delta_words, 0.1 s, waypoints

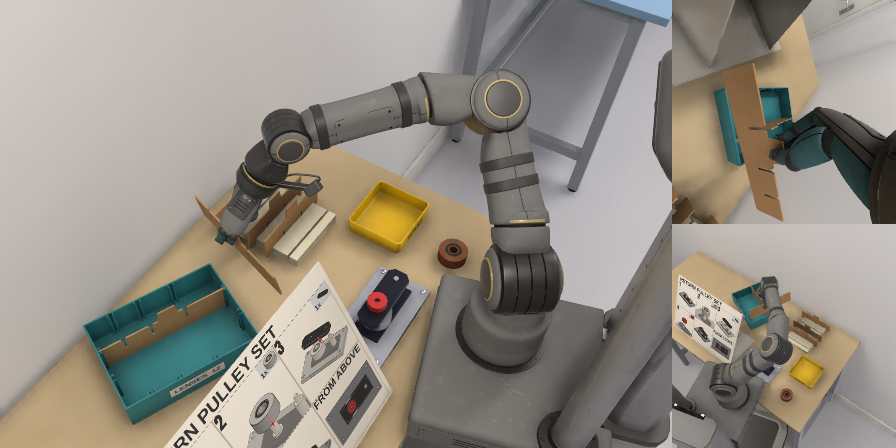R -156 907 730, -24 90 36, -55 18 -81, 0, tips 15 34 104, 18 45 105, 5 42 105. Base. Camera 1981, 1 77 64, 100 -1 0

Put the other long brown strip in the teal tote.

R left 10 down 5 near 15 tipnear 1 ccw 9 tipleft 1t501515494i500490495m500493496 B500500500
